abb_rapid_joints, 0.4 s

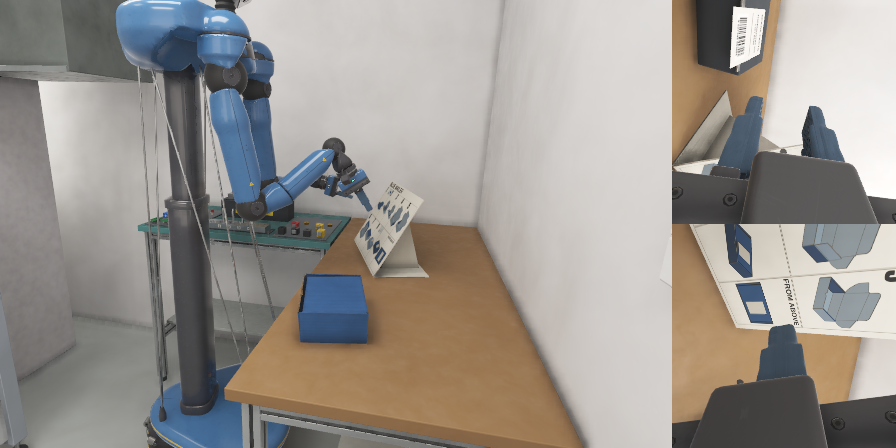R joints -29 4 123 -15 -97 -69, 498 -45 225, 54 1 -84, 84 3 54, 0. L joints 62 4 90 75 -78 7, 467 498 178, 94 -24 -24, 23 -6 97, 36. Torso joints 793. Base. Camera 374 -1373 507, 1 97 -25, 100 -1 3
T_ROB_R: MoveAbsJ [-29.4,4.5,122.9,-14.9,-97.3,-68.6], vmax, fine, tool0;
T_ROB_R: g_MoveTo 0.0;
T_ROB_L: MoveAbsJ [62.2,3.8,90.2,74.8,-78.1,7.1], vmax, fine, tool0;
T_ROB_L: g_MoveTo 36.0;
Set_torso [793.3];
Set_base [0.0,0.0,0.0];

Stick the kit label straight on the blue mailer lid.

T_ROB_R: MoveAbsJ [-29.4,4.6,122.7,-15.0,-97.3,-68.6], vmax, fine, tool0;
T_ROB_L: MoveAbsJ [61.4,4.5,88.2,75.0,-77.1,6.1], vmax, fine, tool0;
Set_base [0.1,0.2,0.0];
